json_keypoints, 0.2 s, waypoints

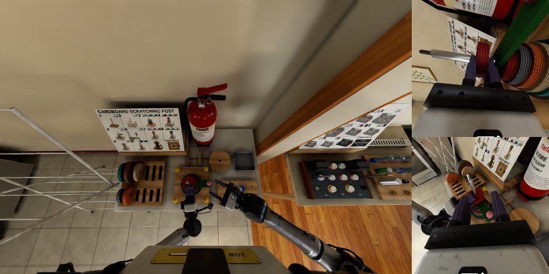R 225 -40 282, 43 85 -29, 89 -45 1, 42. L 224 85 146, 99 12 0, 0 0 -100, 18. Base. Head 0 69. Camera 216 0 914, 36 0 -93, 0 -100 0
{"right": {"points": [172.9, -142.1, 316.9, 196.9, -25.6, 282.2, 252.4, -53.5, 282.5]}, "left": {"points": [104.5, 71.1, 145.6, 223.7, 85.1, 126.8, 223.7, 85.2, 164.3]}, "base": [0.0, 0.0, 0.000], "head": [0.001, 1.201]}

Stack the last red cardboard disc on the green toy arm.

{"left": {"points": [104.6, 71.2, 145.8, 223.8, 85.3, 119.5, 223.7, 85.4, 172.1]}}
